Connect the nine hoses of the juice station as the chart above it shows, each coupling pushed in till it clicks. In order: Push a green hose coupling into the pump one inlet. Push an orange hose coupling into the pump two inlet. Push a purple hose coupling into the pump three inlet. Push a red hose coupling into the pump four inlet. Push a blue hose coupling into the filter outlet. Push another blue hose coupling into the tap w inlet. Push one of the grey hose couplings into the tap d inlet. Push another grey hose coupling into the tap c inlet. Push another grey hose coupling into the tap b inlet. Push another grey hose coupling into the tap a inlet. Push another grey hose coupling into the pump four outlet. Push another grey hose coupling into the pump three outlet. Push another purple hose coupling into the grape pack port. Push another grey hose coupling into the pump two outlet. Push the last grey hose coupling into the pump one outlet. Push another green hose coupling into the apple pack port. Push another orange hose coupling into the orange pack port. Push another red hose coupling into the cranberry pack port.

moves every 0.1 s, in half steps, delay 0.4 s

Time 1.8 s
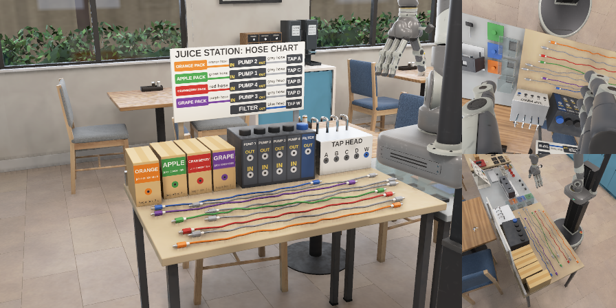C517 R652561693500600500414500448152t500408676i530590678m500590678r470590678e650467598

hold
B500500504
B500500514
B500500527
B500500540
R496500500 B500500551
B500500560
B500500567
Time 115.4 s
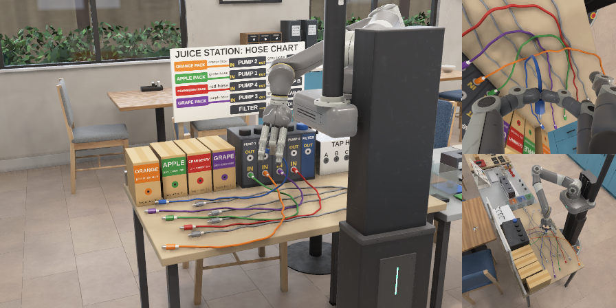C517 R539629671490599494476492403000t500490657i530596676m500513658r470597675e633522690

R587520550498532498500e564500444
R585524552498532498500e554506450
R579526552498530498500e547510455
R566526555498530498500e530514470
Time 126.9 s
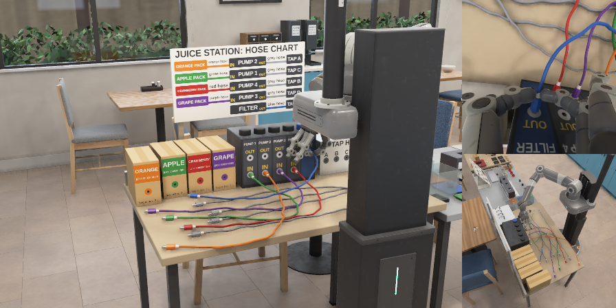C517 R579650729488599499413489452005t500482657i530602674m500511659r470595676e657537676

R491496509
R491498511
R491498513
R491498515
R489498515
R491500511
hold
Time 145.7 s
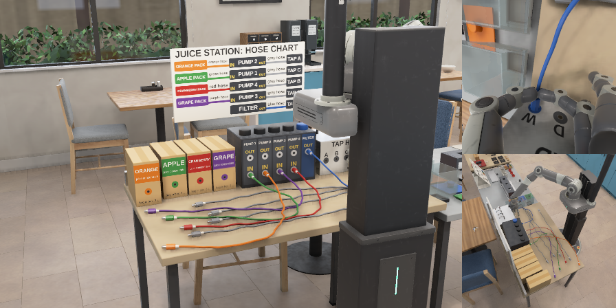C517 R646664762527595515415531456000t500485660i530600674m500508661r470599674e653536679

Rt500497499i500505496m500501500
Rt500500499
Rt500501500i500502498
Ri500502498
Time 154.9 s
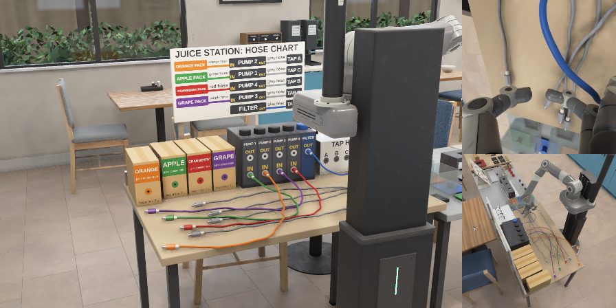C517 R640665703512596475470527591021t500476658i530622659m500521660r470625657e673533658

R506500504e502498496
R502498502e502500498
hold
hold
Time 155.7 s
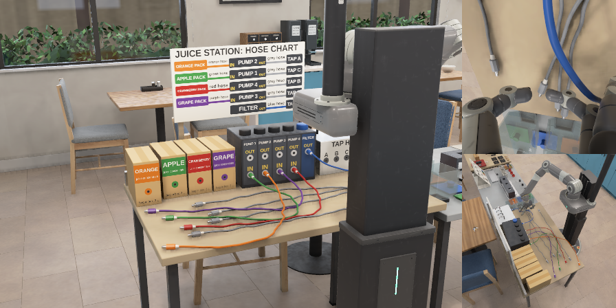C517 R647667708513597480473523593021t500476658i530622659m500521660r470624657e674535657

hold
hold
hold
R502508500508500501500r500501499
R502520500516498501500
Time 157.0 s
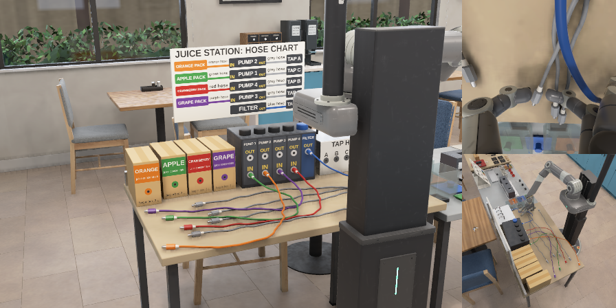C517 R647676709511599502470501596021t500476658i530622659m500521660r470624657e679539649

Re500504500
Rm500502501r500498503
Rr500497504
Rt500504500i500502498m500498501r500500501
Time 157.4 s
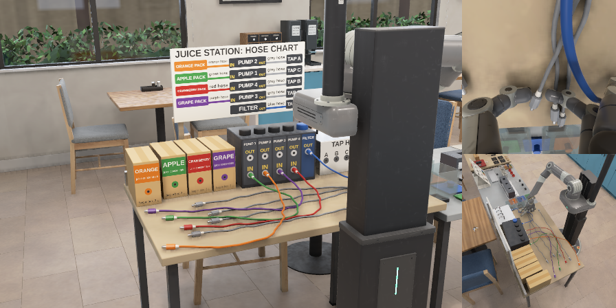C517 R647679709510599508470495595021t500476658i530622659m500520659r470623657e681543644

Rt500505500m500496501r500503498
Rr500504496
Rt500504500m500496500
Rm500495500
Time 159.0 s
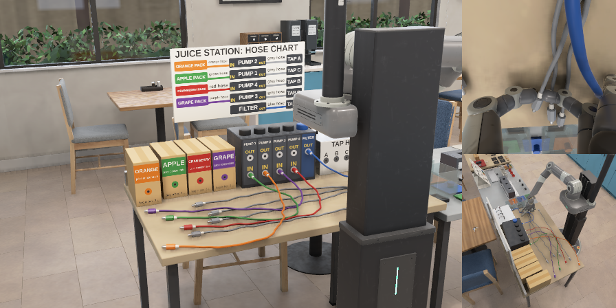C517 R647679709510599509470495595006t500485656i530615665m500514658r470610668e681543644

hold
hold
hold
hold
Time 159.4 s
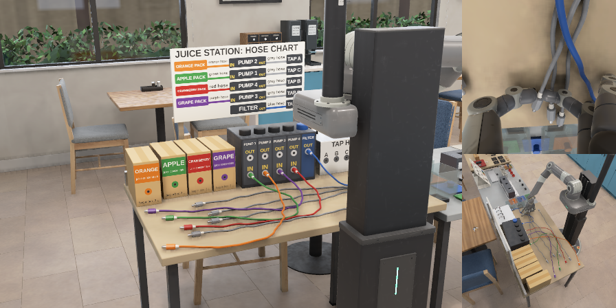C517 R647678710510599510470494595006t500485656i530613667m500514659r470600673e682543643

R502498494
R503490492
R505476490494502498500
R509464487494504498500
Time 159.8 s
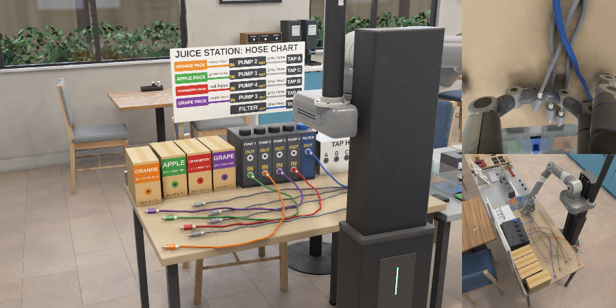C517 R647678710510599510470493595006t500485656i530611668m500515659r470598674e682543643

R516458475492506499500
R522458465490510499500
R525458462488512499500e505462482
R525458460486512499500e506464478
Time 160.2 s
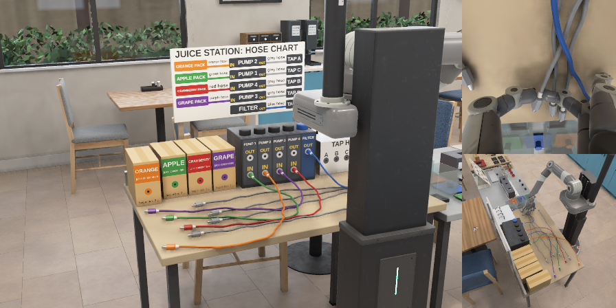C517 R648673707511599507472496596006t500485656i530605672m500515659r470594676e682538642

R523454463486512501500
R520450469488510501500
R518448477490508499500
R513452481490508499500
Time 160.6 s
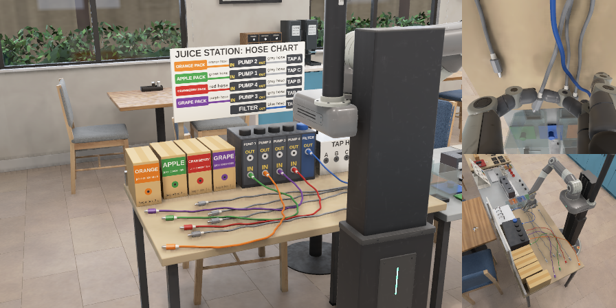C517 R653665700511599500479503598006t500485656i530604673m500515659r470594676e683531639

R509464489492506501500e499476492
R505478492494504502500e500490494
hold
R500498500
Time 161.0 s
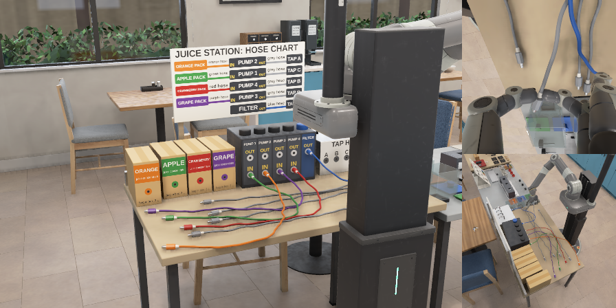C517 R657653693511599490486511598006t500485656i530604673m500515659r470594676e683519634

hold
hold
hold
hold
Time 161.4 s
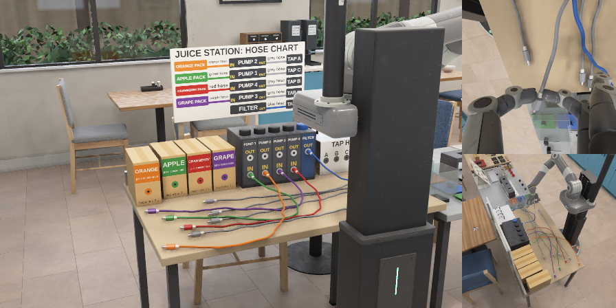C517 R658650692510599488488514598006t500485656i530604673m500515659r470594676e683518633

hold
R500502498
hold
R500500500
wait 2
R500494500500498500500
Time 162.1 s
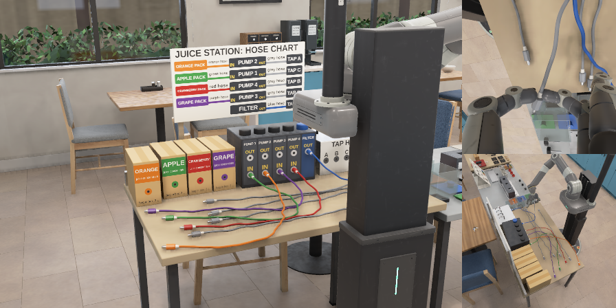C517 R658650692510599488488514598006t500485656i530604673m500515659r470594676e683518633

R500490502500496500500
R497486508500490500500
R495486512498484500500
R491486517498478500500
R490486521498472502500
R488488525496468502500e488496525
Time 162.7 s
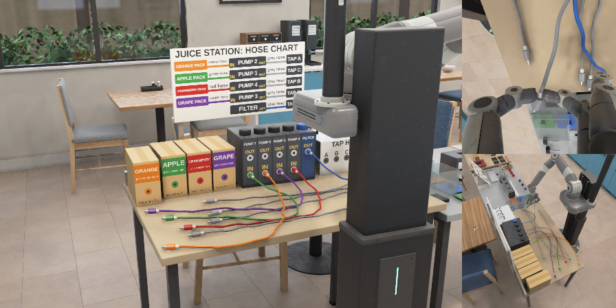C517 R658649692511599488485514598006t500485656i530604673m500514659r470594676e683516634

R488492527496464500500
R488494527496464500500
R488492527496464500500
R488490525498464500500
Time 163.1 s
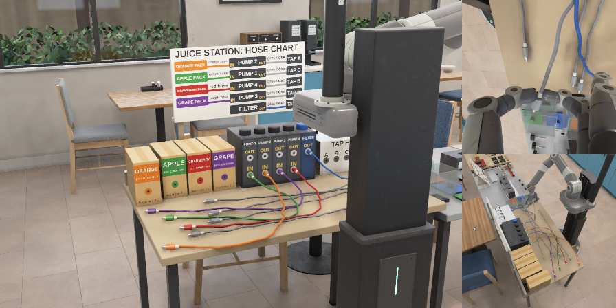C517 R656646697512599488467515593006t500485656i530604673m500514659r470594676e680514638

R488488525498464500500e486492521
R488490525496464500500e486494521
R488492525496464500500e484494523
R488494525498464498500e485492521
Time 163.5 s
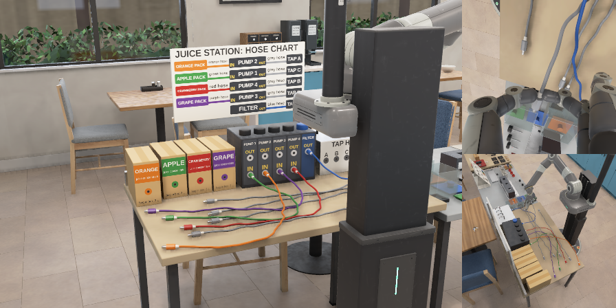C517 R653644703516598489443518580006t500485656i530604673m500514659r470594676e677511645

R486496525498464498500e484494523
R488498527496464498500e484498525
R490502531496464498500
R490506531498464498500
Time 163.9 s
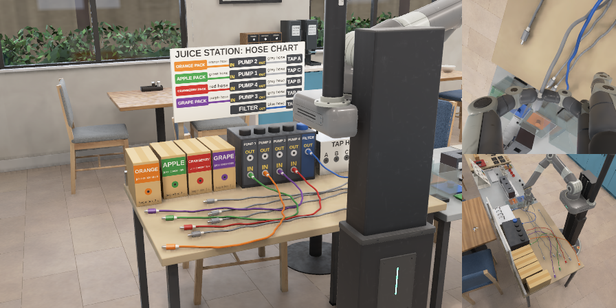C517 R651642708518598491425520563006t500485656i530604673m500514659r470594676e674510648

R490508529498464498500
R492510528498464498500
R492512528498464498500e489508519
R492510530498464496500e489510519
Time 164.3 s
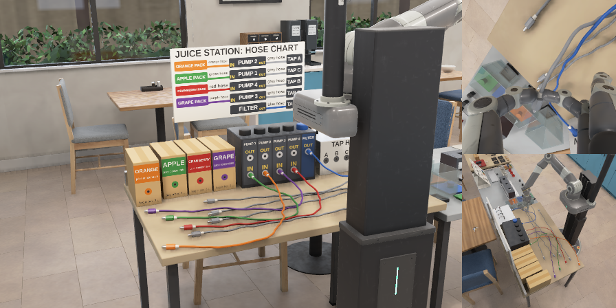C517 R649642715522597495409522536006t500485656i530604673m500515659r470594676e670510655

R492510530500464496500
R490510531500464498500
R492512532498464498500
R492516534498464496500
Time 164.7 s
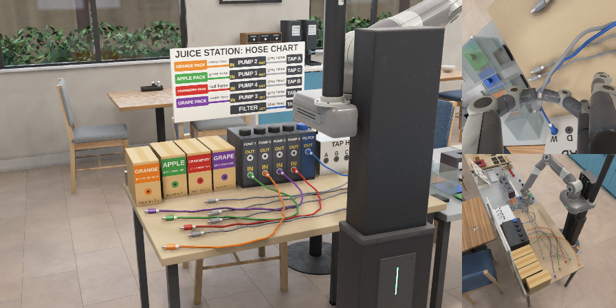C517 R647644721524597499404524512006t500485656i530604673m500515659r470594676e667511659

R491522537500464496500e486516521
R489532543500464496500e488530523
R489540549500466496500
R486544553500470498500
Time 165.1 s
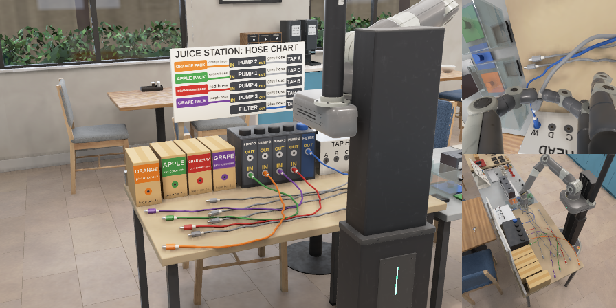C517 R645647728526596505405526485006t500485656i530604673m500515659r470594676e664512664

R486542551502476498500
R487536547502484498500
R485530541502490498500e482540523
R486522531502494500500
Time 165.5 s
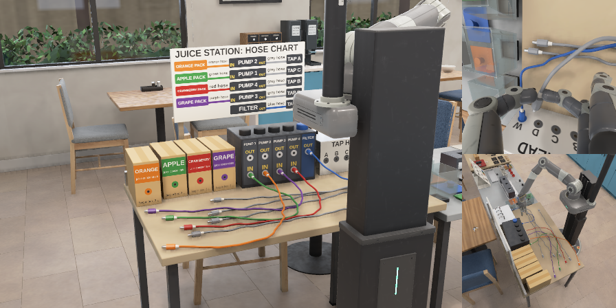C517 R643655739527596512415529457006t500485656i530604673m500515659r470595676e659520672

R492516524
R497510518
R495506510
R498502504
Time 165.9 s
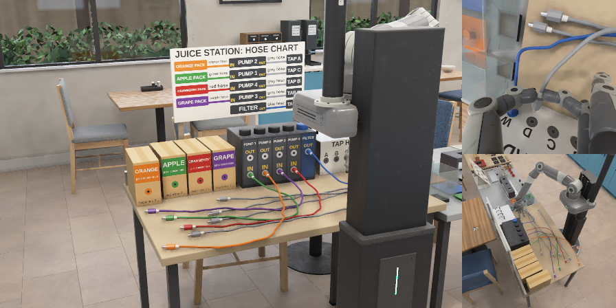C517 R640662748526595515420530448006t500485656i530604673m500515659r470595676e655527676

hold
hold
hold
R498496506504498502500
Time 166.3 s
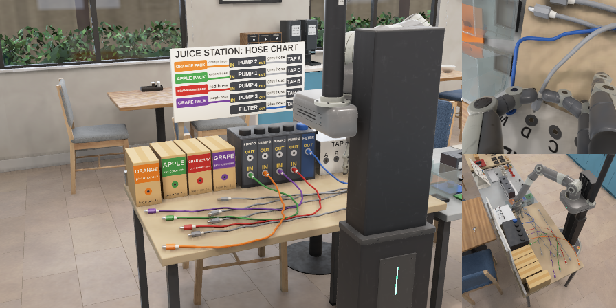C517 R638665752526595516421530447006t500485656i530604673m500515659r470595676e653531678

R495494510506496504500
R495494512508496505500
R495496512508498505500
R495500512504498504500
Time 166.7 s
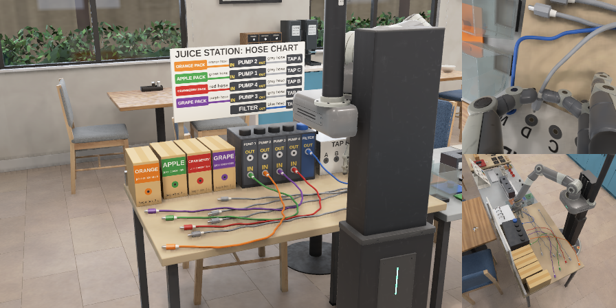C517 R638665753525595517421530447006t500485656i530604673m500515659r470595676e654531678

R495504510
R495504510
R495502510
R497500508500496500500
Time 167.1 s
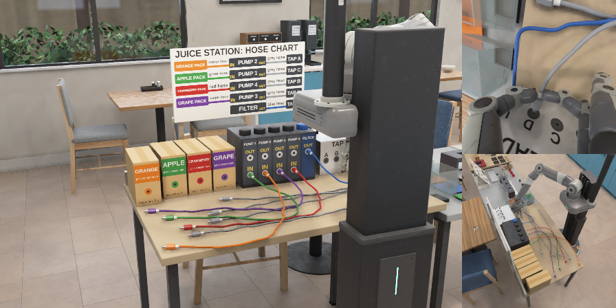C517 R637664756521595522421530447006t500485656i530604673m500515659r470595676e655531677

R495500508500494500500
R495500508498494498500
R495500508498494498500
R494500506
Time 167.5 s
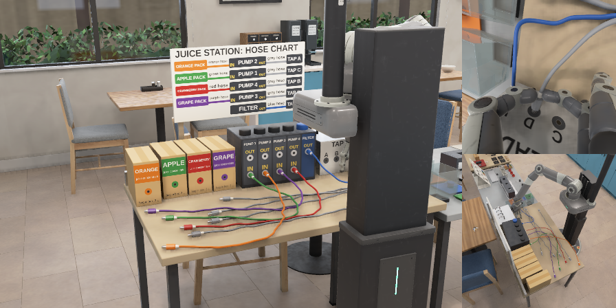C517 R637665757521595522421530447006t500485656i530604673m500515659r470595676e654532678

hold
hold
hold
R492500505
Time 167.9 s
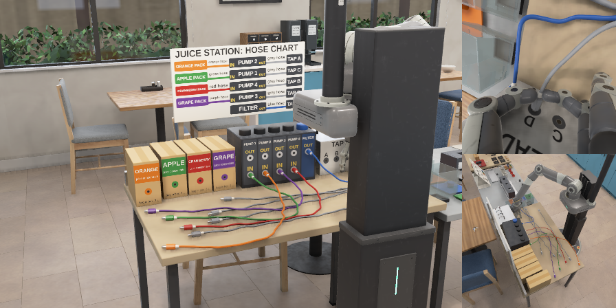C517 R636665759521595522423530443006t500485656i530604673m500515659r470595676e654532678

R489500507
R489500511
R489500513
R487498515e498510502
R487498515e496508504
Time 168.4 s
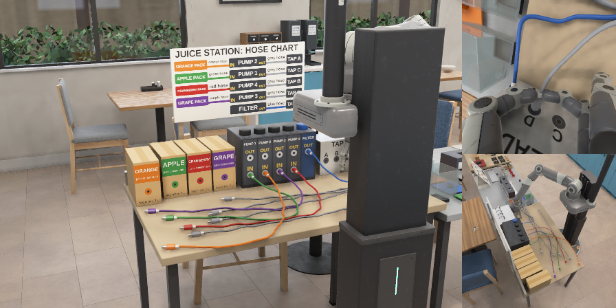C517 R636665759521595522423530443006t500485656i530604673m500515659r470595676e653532678

R489500511
hold
hold
R492500505
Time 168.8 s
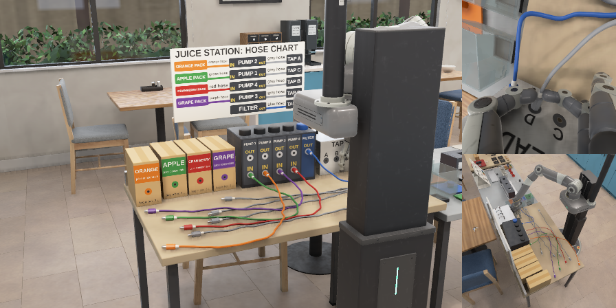C517 R636665760521595522423530444006t500485656i530604673m500515659r470595676e653533679

R494500502t500515491i500506496m500474484
Rt500510494m500481489r500508497
R494500502498498500500t500499499i500513490m500496497r500519490
Rt500492502i500519485m500506501r500523486
R496500502t500491502m500508501r500521485
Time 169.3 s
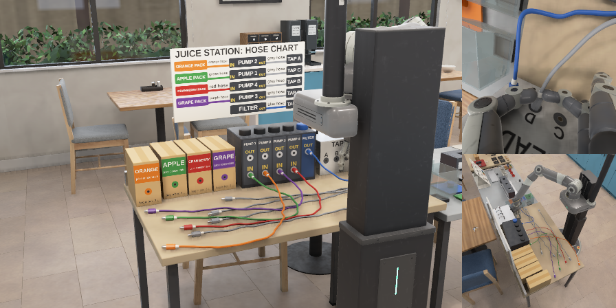C517 R636665760521595522423530444006t500485656i530604673m500515659r470595676e653533679

Rt500491502m500509501
Rt500495501i500508493m500505501
Rt500499500i500505496m500501500
Ri500503497m500499500
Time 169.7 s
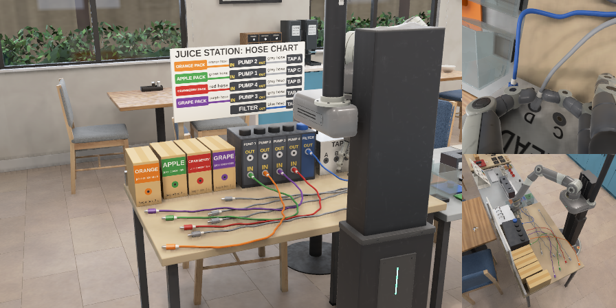C517 R635665760521595522424530443010t500482657i530613667m500516659r470611667e653533679

hold
hold
R500496498
R498490496
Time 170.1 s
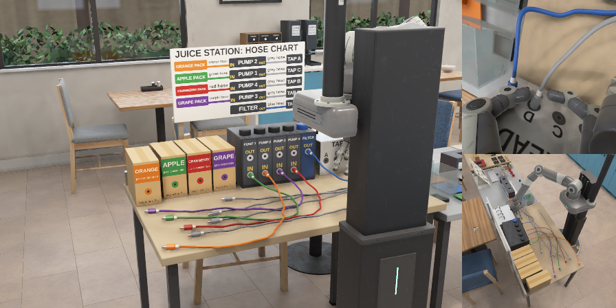C517 R635665760521595522424530443025t500475658i530624657m500523660r470624658e653533679

R497480490
R497472482
R500464470500502500500
R503462460500504502500i500499501m500499500e524462474
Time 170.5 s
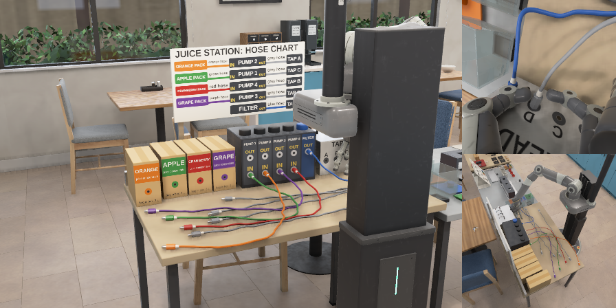C517 R635664760521595522424530443024t500475658i530625656m500522660r470624657e653532679

R507464454498508502500t500501500
R511472455498514504500
R511482463498522506500
R512490467498528506500
